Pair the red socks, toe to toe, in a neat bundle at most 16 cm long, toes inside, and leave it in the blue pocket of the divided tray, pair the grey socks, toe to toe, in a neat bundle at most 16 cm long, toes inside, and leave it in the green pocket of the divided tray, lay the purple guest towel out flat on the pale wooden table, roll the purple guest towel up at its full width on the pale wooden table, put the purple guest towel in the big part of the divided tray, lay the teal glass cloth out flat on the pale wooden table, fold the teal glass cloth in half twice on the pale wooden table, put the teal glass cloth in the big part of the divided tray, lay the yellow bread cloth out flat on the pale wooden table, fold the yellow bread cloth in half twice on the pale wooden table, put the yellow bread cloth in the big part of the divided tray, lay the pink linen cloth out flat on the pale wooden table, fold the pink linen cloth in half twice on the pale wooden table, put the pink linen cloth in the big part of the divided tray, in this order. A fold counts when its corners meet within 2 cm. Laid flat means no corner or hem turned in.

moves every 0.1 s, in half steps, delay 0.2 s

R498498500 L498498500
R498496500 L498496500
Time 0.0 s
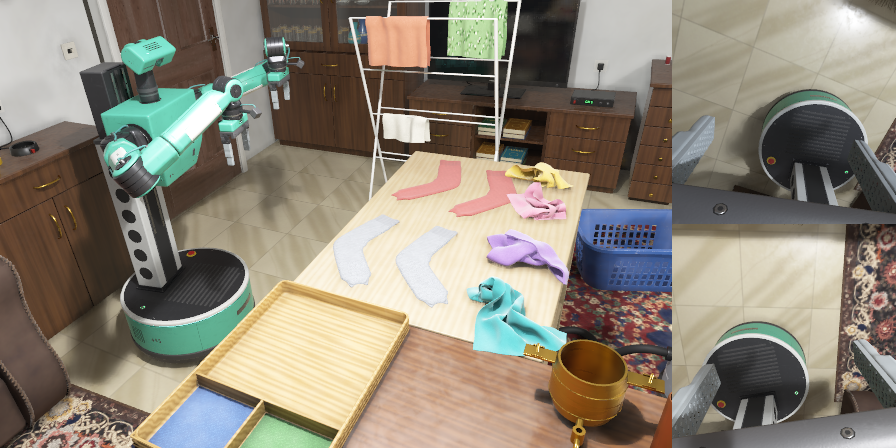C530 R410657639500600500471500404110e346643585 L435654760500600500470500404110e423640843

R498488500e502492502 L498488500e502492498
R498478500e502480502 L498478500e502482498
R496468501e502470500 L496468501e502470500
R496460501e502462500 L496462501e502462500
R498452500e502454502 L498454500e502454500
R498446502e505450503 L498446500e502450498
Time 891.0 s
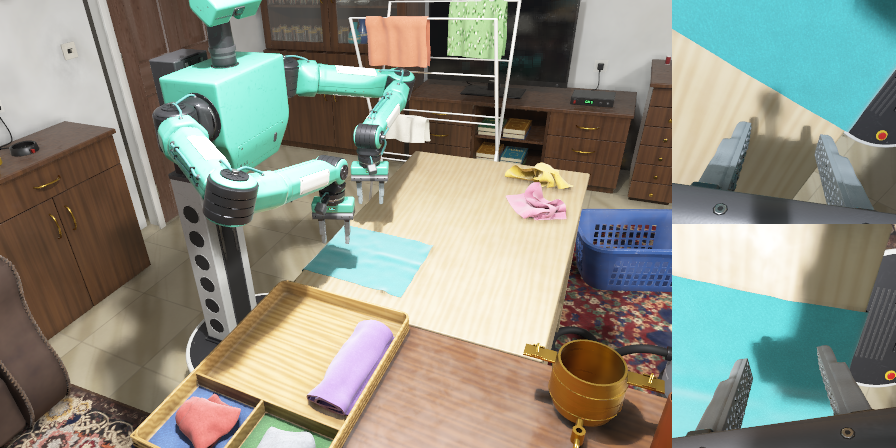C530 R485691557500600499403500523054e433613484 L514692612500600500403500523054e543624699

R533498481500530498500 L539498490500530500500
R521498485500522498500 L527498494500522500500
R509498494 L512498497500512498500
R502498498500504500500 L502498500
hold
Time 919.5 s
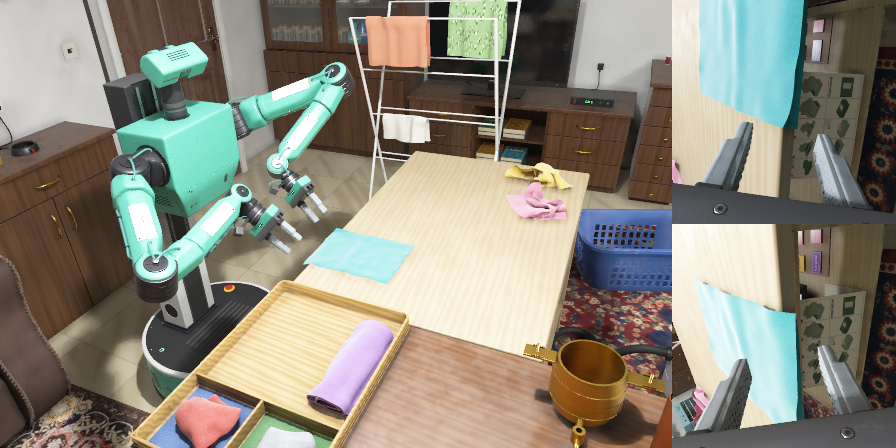C530 R451707580573564475440577521055e373678510 L471706619560564451450577540055e491619701

R519534492499500494500 L525538484497500497500e518568506
R525542491e502488498 L530546485497500497500
R528544488498498498506e521442493 L530546485e511558504
R533530481e525436493 L531534483e509554514
R536514478500500500500e513462495 L539516481e507536521
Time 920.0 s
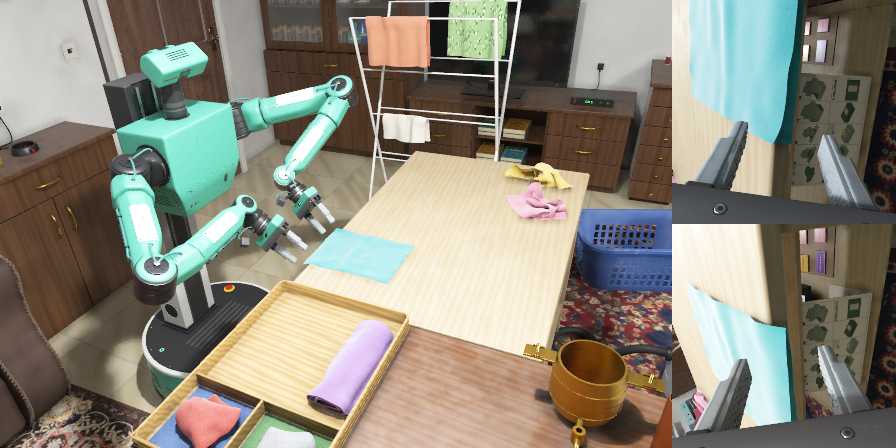C530 R456716577575561474442579520057e373675510 L478716614561562450452579539058e495633701

R531500481502500500497e504484499 L535500484e503510514
R523492485500500500495 L526492486500500500503
R514482491500500500500 L514482491
R507468496 L507468494500500500493
R502466500 L504466499
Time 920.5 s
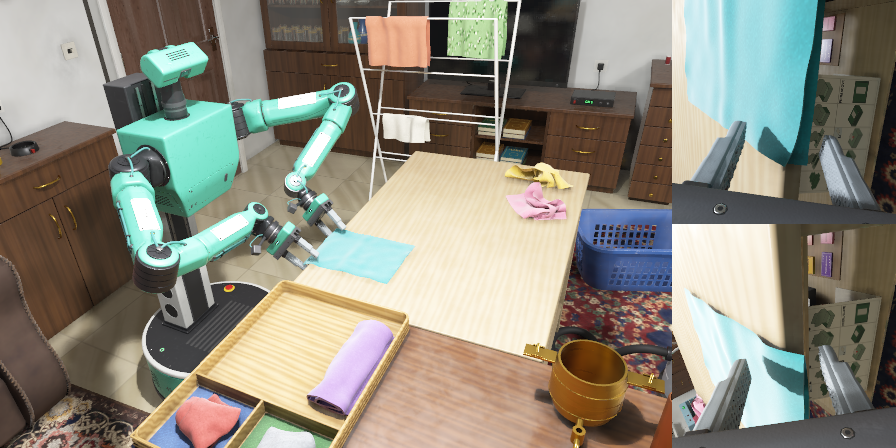C530 R464717572575561474442579520056e375669509 L486717610561562451452579539061e495636704

R502470498500500500496 L504470499500500500492
R503480497 L505480497
R503488497 L503488497
R502496500 L502494498
L500496500
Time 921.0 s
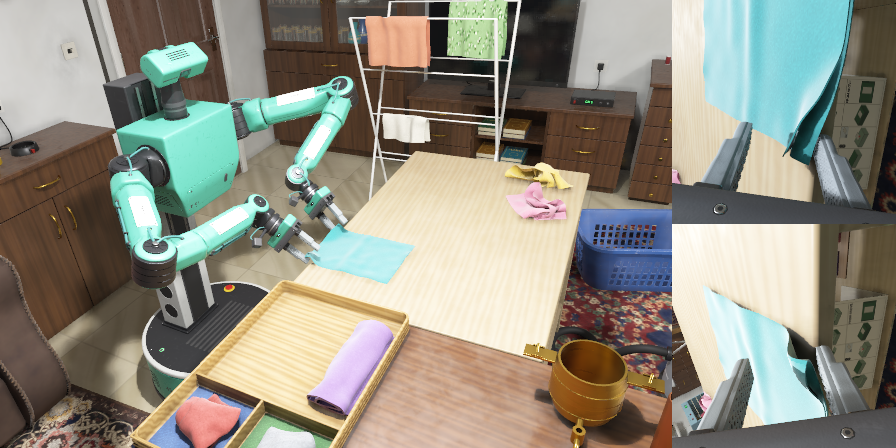C530 R465711572575561474442579520052e375665508 L487711610561562451452579539052e495631706

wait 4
R500498500
hold
hold
R498498500
hold
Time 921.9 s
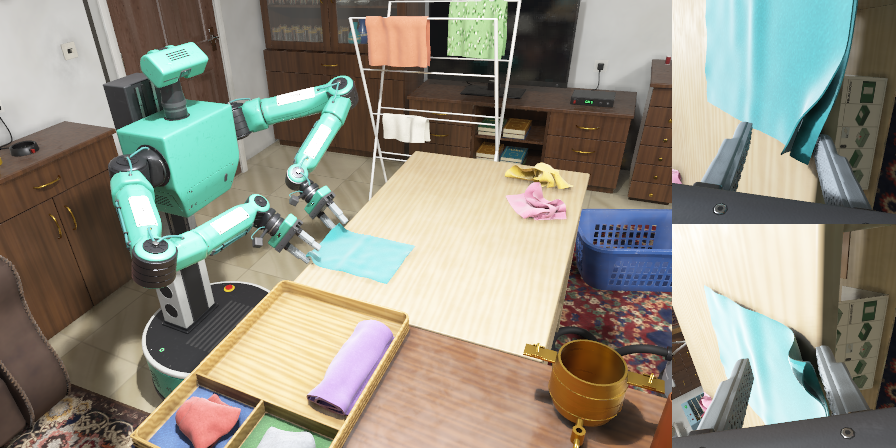C530 R465711571575561474442579520052e375665508 L487711609561562451452579539052e495631706

hold
R497498503 L494498501
R493500506 L488496503
R490500508 L481496506
R486502511 L477498509
R480510512 L476510513
R478522513 L479520515e503516493
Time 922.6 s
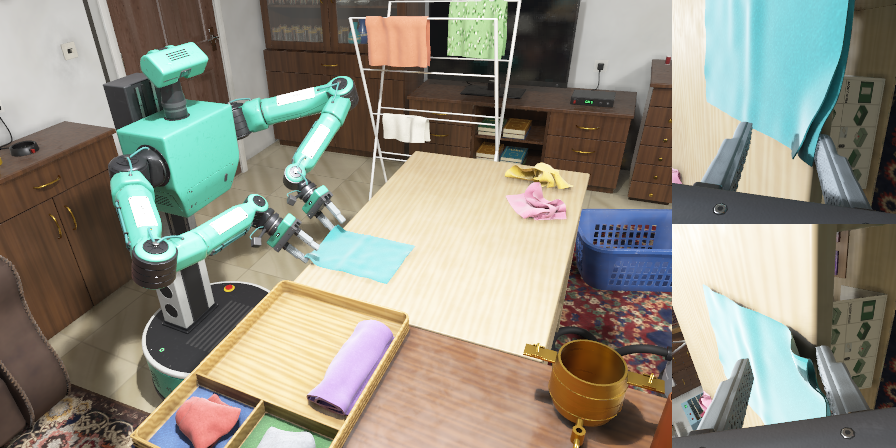C530 R464711573575561474442579520052e375666508 L484710610561562451452579539052e495632705

R483528508 L487530515e503522495
R490530500e496510501 L497534515e504526501
R495530495e502492500 L500532510e504526501
R497524497e510476500 L499524506498500500500e502520498
R498516498e515470501 L498516502
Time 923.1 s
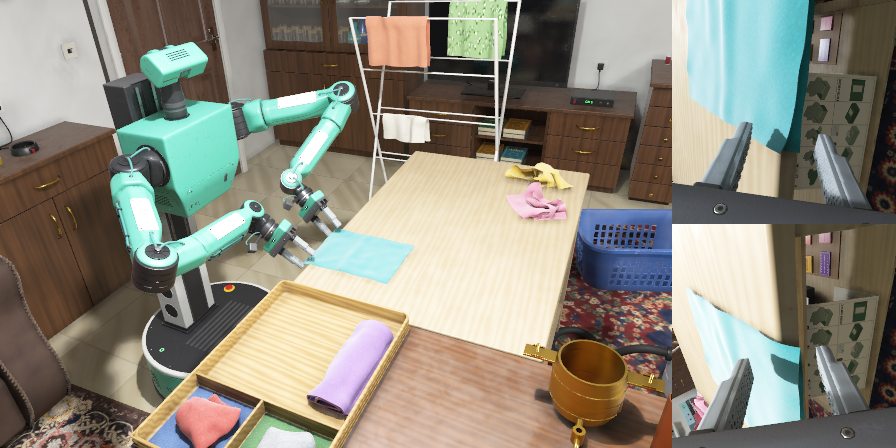C530 R460718574575561474442579520052e375668508 L482718614561562451452579539052e495637705

R498508500e517470504 L498508500
Re511480502
R498500500
hold
hold
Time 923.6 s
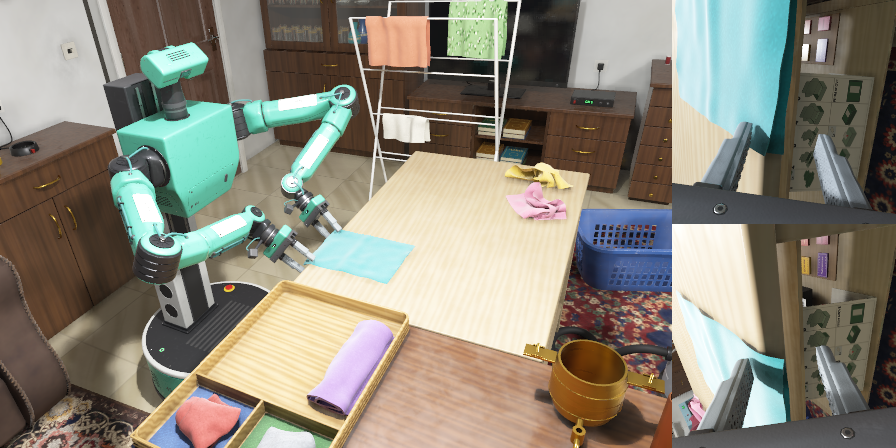C530 R460721573575561474442579520052e377663509 L482720614561562450452579538052e496639705

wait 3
R498500502 L498500500
L498502500
R498502500
L500502502
hold
R500500502
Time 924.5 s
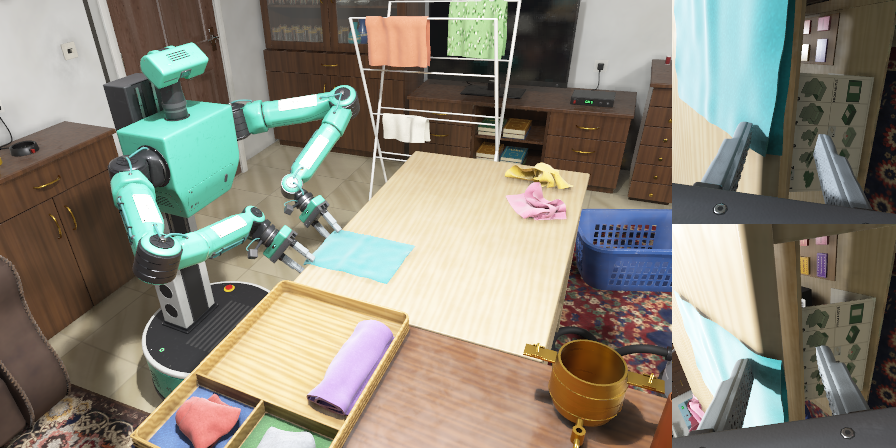C530 R460722573575561474442579520052e377663509 L482721614561562450452579538052e496639704

L498498500
hold
R498498500
R500496500e515466503 L500498500499500496500
R506490501498498498500e517462504 L501490494491500488500
R516482501 L503484487486500481500
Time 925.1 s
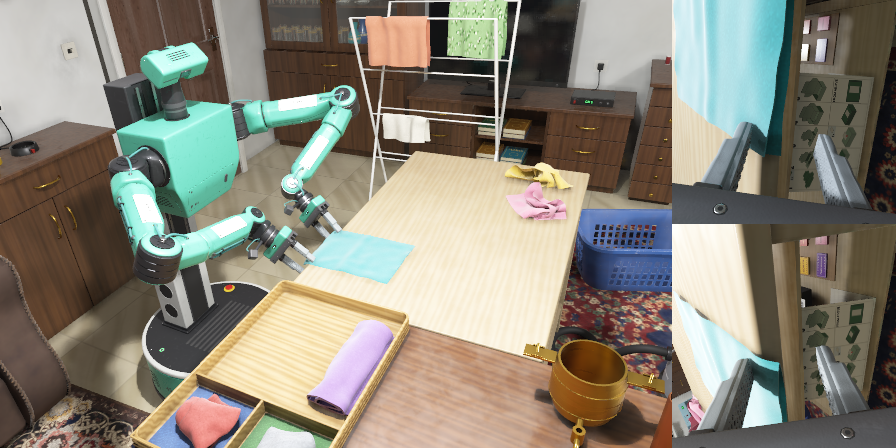C530 R460722573575561474442579520052e378661509 L482721614561561450452579538052e496640704

R520482498500498500500 L509482486480500476500e503542495
R519482492 L514482489480500476500e502558510
R511484496 L511482496484500481500e501544512
R504486499 L505482497489500486500
R500484500 L498482500
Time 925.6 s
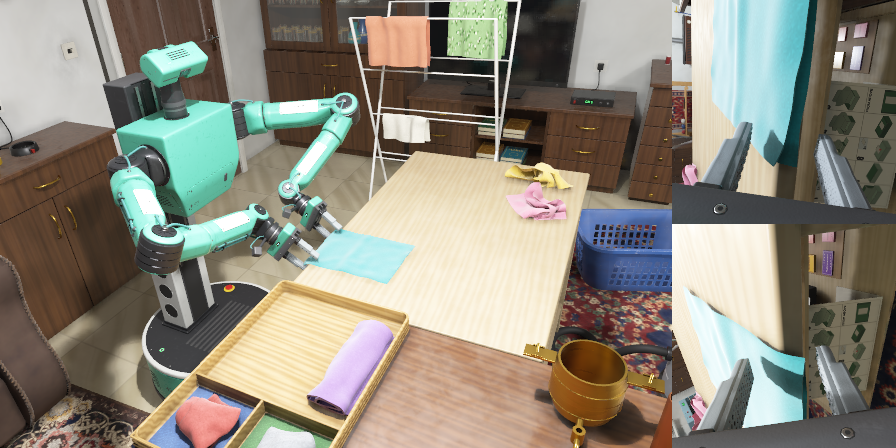C530 R464718572575561475442579518052e380656509 L484718611570543443467590527052e496649704

R498484500 L493484504
R495486503 L490486508
R495486503 L489484506
R497486503 L491482506
R498486502 L493480504
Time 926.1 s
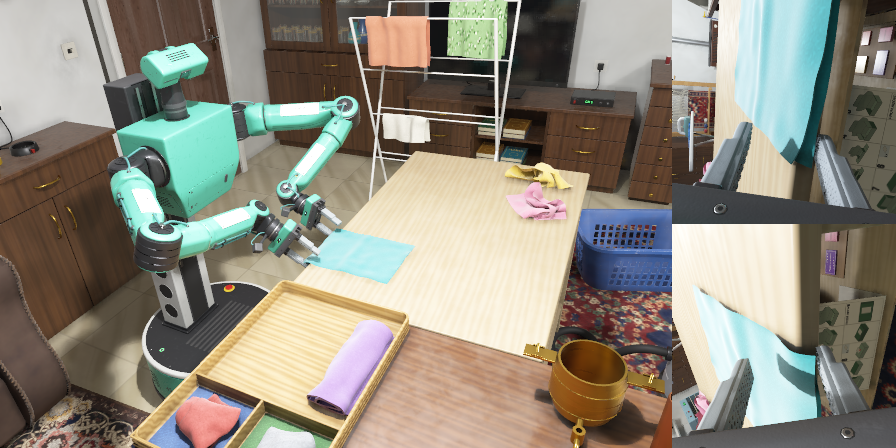C530 R464715572575561475442579519052e379655509 L483714611572537442471593524052e496648705

R500484500 L497480503
R500484500 L498484502
R500488500 L500490502
hold
hold
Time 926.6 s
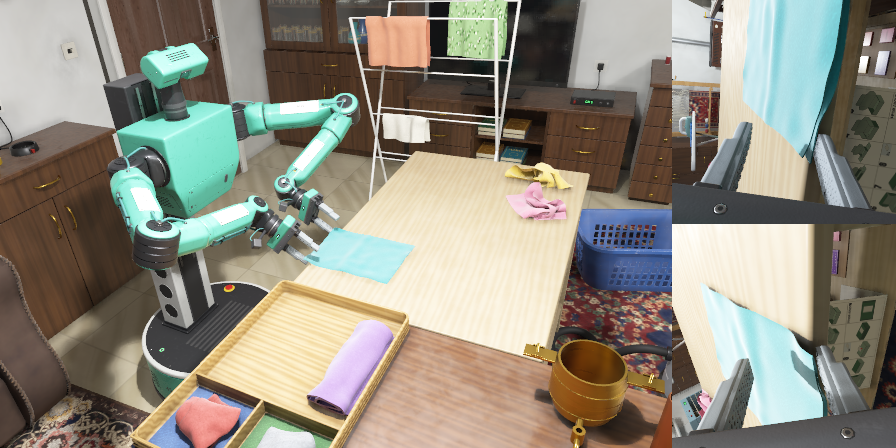C530 R464711572575561475442579518052e379653509 L482710612572538442471593524052e496646706

L498498500
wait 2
R500498500 L503500497
R502498500 L507500492
R503498497500498502500 L510500492
R503498497e500490500 L511500494
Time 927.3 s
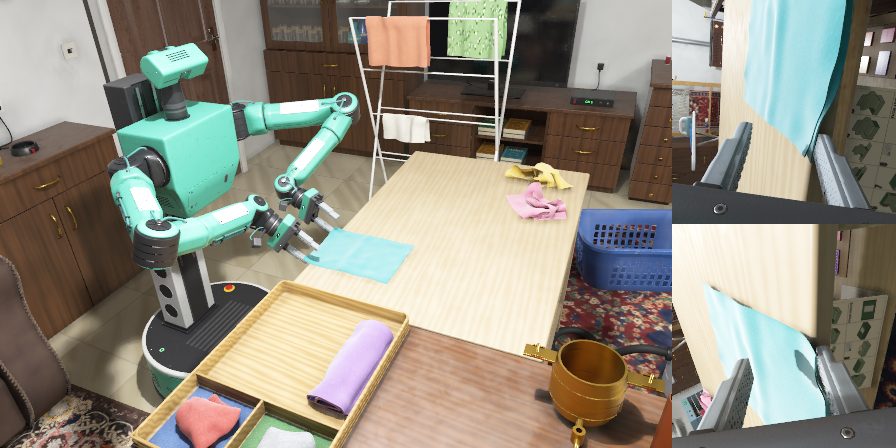C530 R464711572575561475442579518052e379653509 L483710611572537442471593524052e496646706

R505496497 L509496496
R506496499 L507494496e500490498
L504494499
R500496500
R498498500
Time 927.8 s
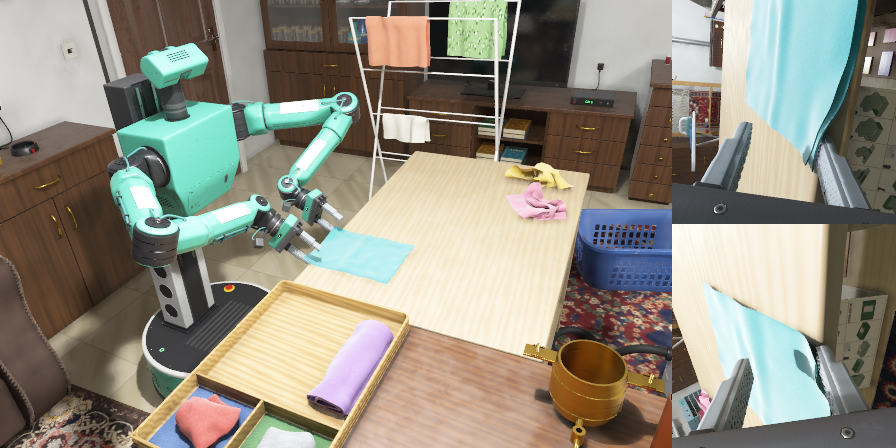C530 R466711571575562476441579518052e379651509 L486709610572538442471593524052e496645706

hold
R498498500500500500489 L500500500500500500490
R496500501 L498504502
R494504501500500500481 L495508503500500500490
R491508504 L493510506
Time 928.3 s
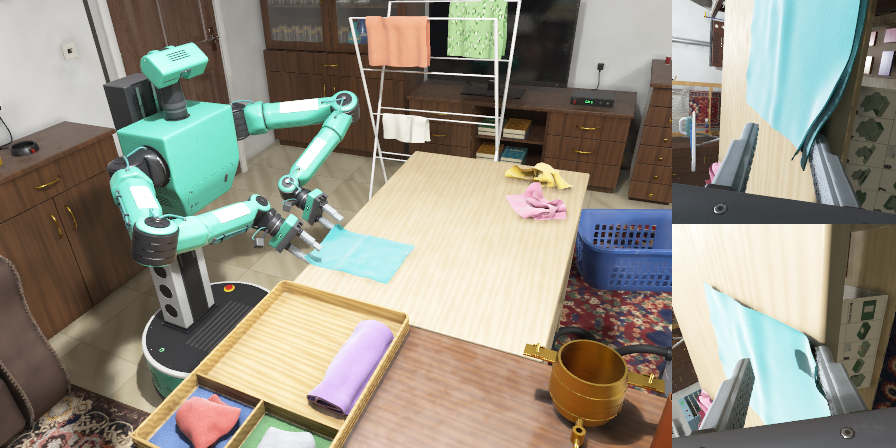C530 R466711571575562476441579518041e379651509 L486710610572538442471593524042e496645706

R491508504500500500489 L495510503498500500489
R490508502 L497510505
R492510502500500500490 L497510505500500500490
R492510502 L497510503
R493510504500500498489 L495510503500500500495
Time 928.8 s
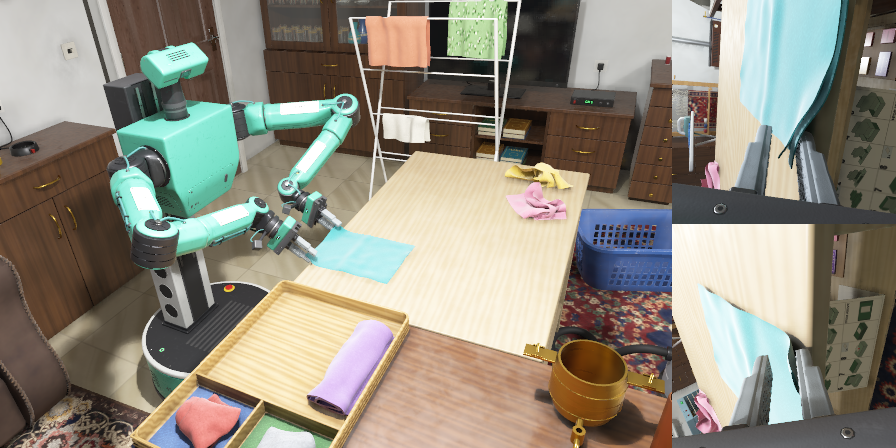C530 R464713572575562476441579518011e378653508 L485713611572538442471593523011e496648706

R492506502 L495510503500500500495
R493506504 L495508503
hold
R496504501500500502500
R498502500
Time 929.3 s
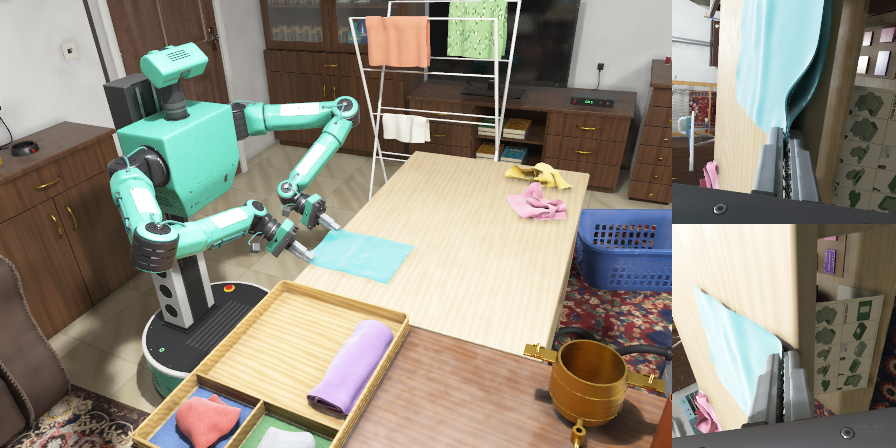C530 R463715572576561476442580518003e378655508 L484714611572537442471593523003e496650705

hold
hold
R496500501 L497502503
R497498503 L497498503
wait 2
R498498500 L498498502500500500500
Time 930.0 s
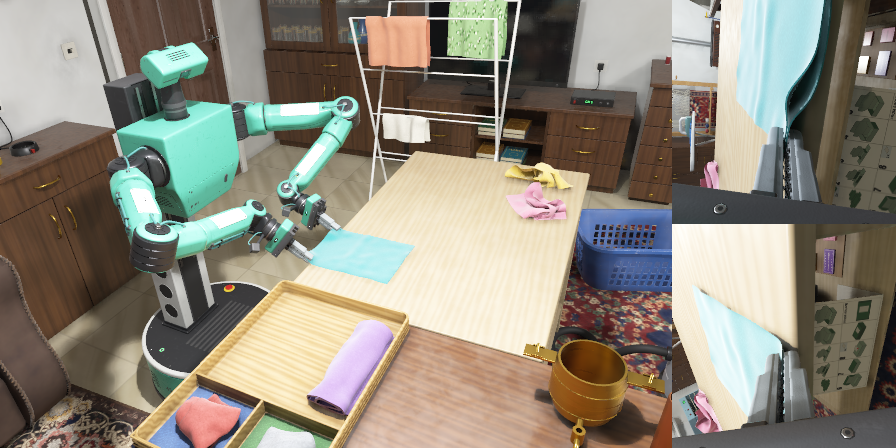C530 R463715572575561476442579519003e378655508 L484714611572537442471593523003e496649705

hold
hold
L498498500
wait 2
R500492502 L502492500503500503500
R502484502500500502500 L505482497506500507500e499472504
R506470501501502504500 L507468496508500510500e498454509
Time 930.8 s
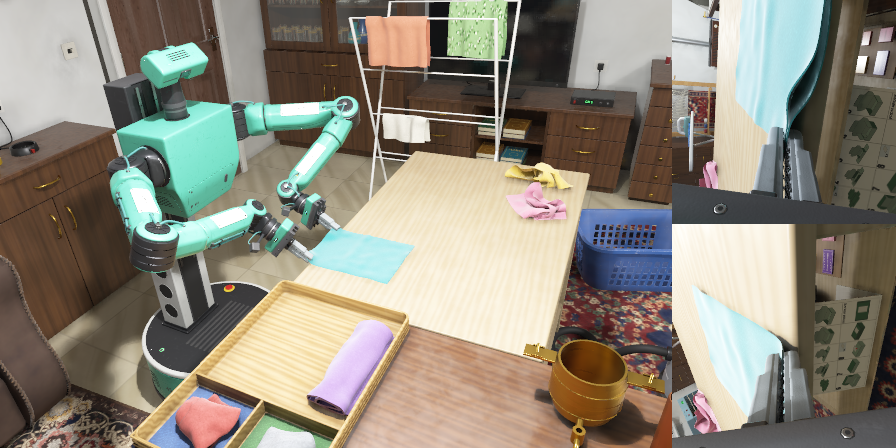C530 R463714572575562476441579519003e378654508 L484714611572539442470592524003e496649706

R510458498501502506500 L509458496511500514500e497442515
R513442495502500510500 L513442493514500517500e492430522
R516432490503500514500 L516430490516500519500e489420523
R516418486505500515500 L516418488517500521500e483414524
R514406487505500515500 L516410490517500521500e478410523
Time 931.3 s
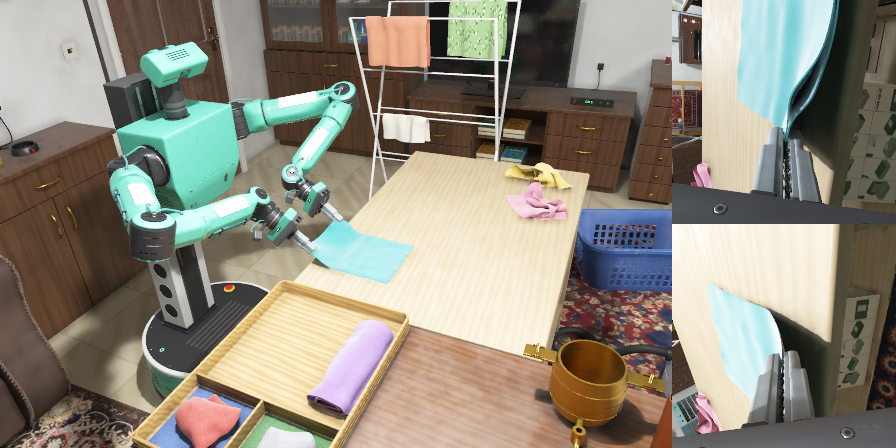C530 R466703571570567477436574520003e378645508 L488702609566553447459584534003e495633710

R508406490505500515500 L511410494517500523500
R505406495503500516500 L507406496517500521500
R500410500503500516500e494442511 L502410500517500521500
R499410504505500515500e497442513 L498410500517500521500
R495412505505500515500 L497412503517500521500
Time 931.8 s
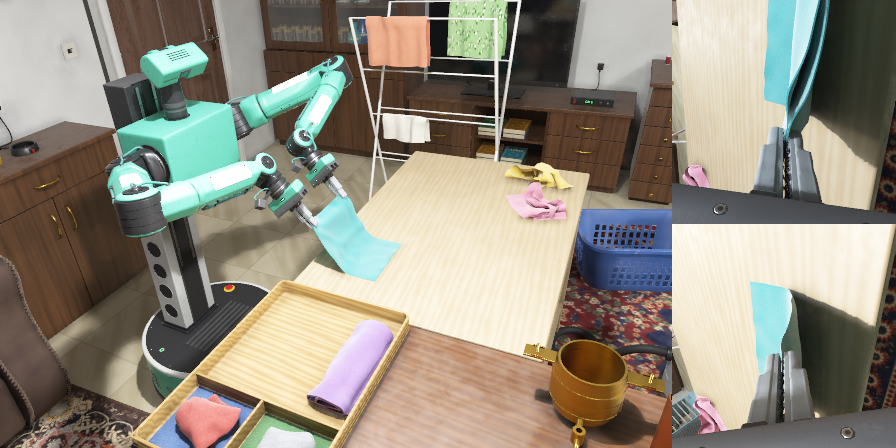C530 R468679569560577480426564523003e375628510 L491679607554572456444569546003e488612716

R495414505505500513500 L497414503516500519500
R495424505503500514500 L495422505514500517500
R495430505503500514500 L491426506511500514500e484470501
R493432506503500512500 L488434509508500510500e484472501
R489438504504500509500 L486442511506500509500e486478501
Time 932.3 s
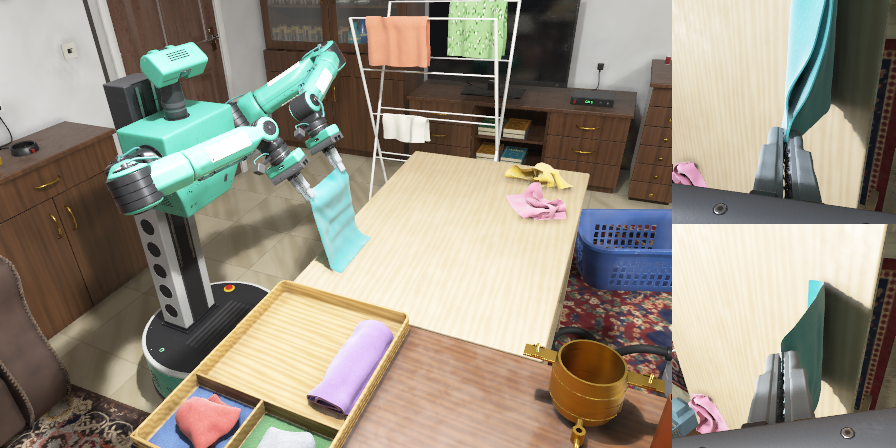C530 R467659570550585483419553526003e375617513 L490658608541585466434553554003e483601717

R487450505504500507500 L486456509506500507500
R491466504501500506500 L487468507
R495482503 L491486504502500502500
L497494503
hold
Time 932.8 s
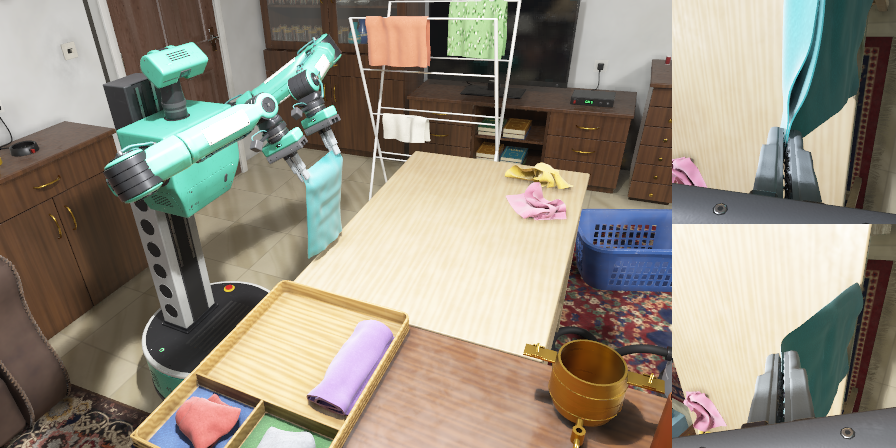C530 R465648571545588485416547527003e374612515 L487648610536588470432547556003e480597718

hold
hold
hold
hold
hold
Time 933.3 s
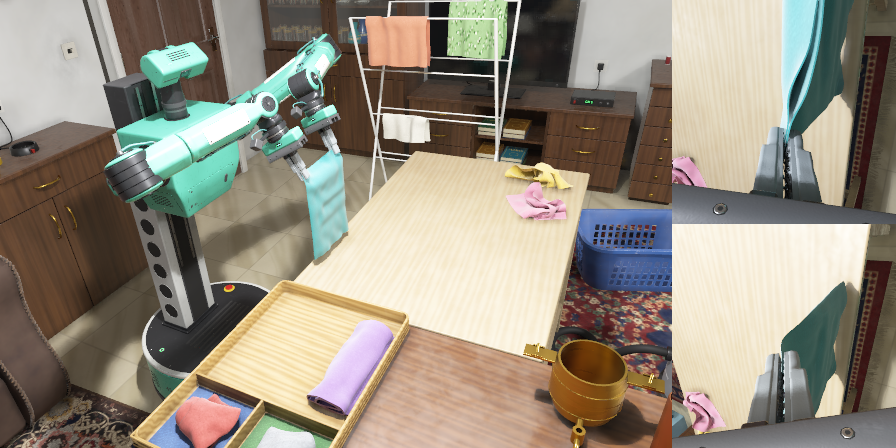C530 R465648571545588485416547527003e374612515 L487648610536588470432547556003e480597718

hold
hold
hold
hold
hold
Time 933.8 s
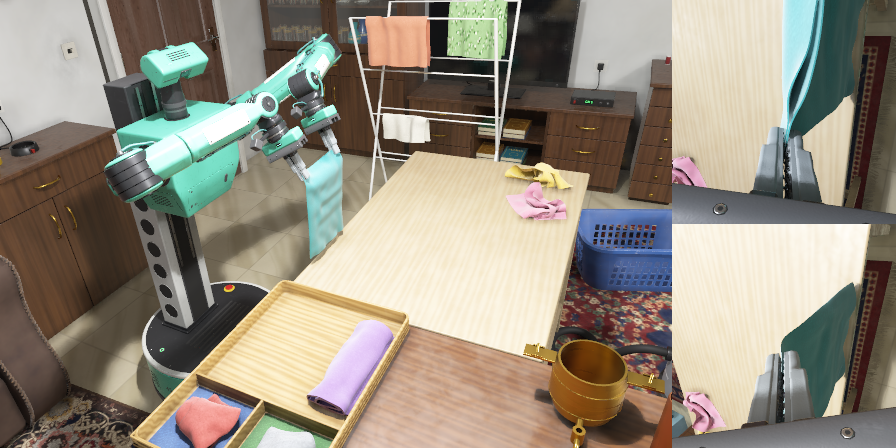C530 R465648571545588485416547527003e374612515 L487648610536588470432547556003e480597718

hold
hold
hold
hold
hold
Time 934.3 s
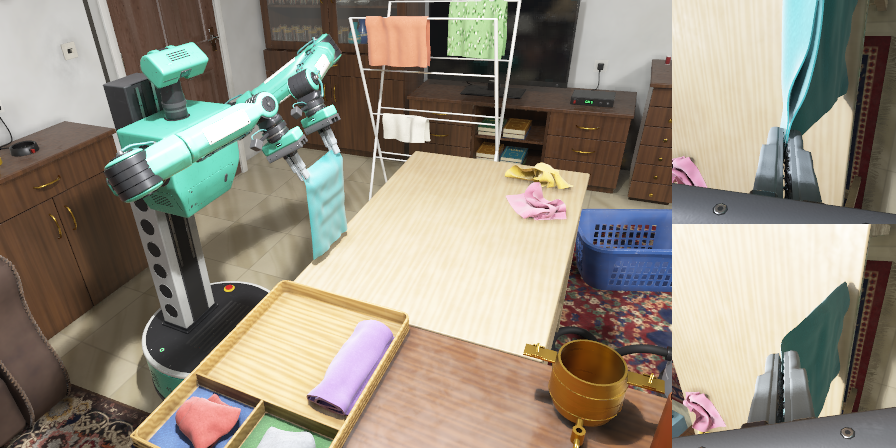C530 R465648571545588485416547527003e374612515 L487648610536588470432547556003e480597718

hold
hold
hold
R498504502 L498504500
R500510502 L500508500500498500500
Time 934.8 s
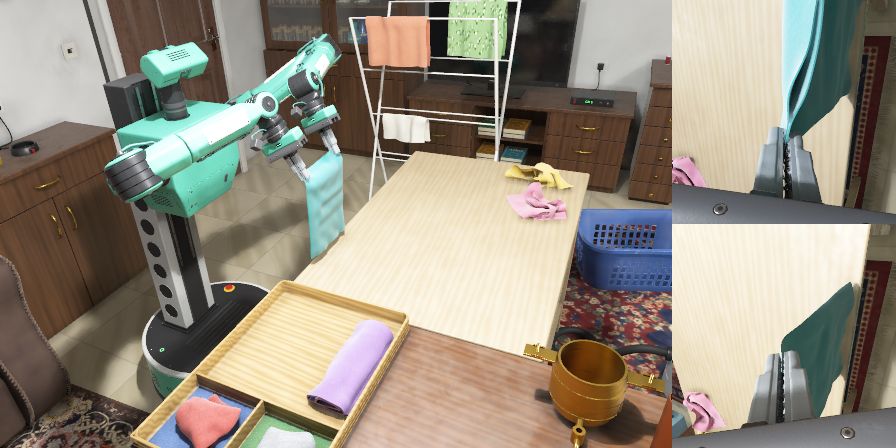C530 R465648571545588485416547527003e374612515 L487648610536588470432547556003e480597718

R506518499500500502500 L503516495
R511522496 L509522492
R519526492 L518528488
R526528488500500498500e510514500 L526532486
R533534483e514518499 L533536483
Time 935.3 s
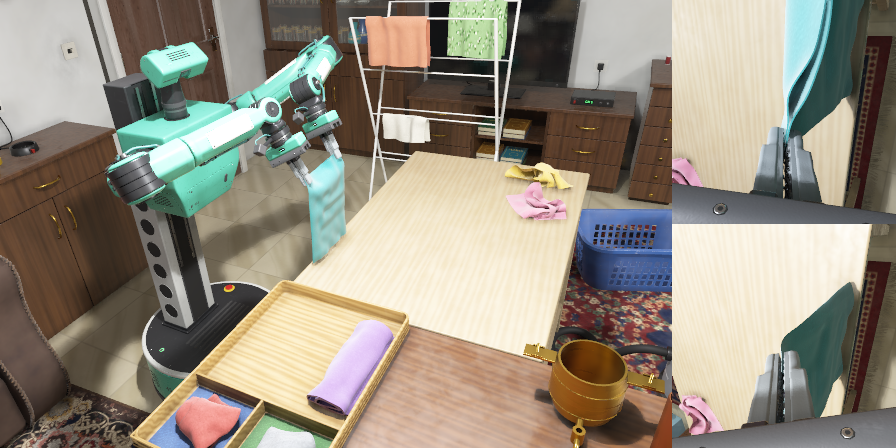C530 R468653570544588485416547527003e376614515 L489653608537588471431547555003e482600716

R537540480500500498500e516524499 L537538482498500498500
R540544477499500496500e518528498 L540540477497500497500
R542548477499500496500e520530498 L540544475497500497500
R542546477499500494500 L542546475497500497500
R541548479 L544548478497500497500
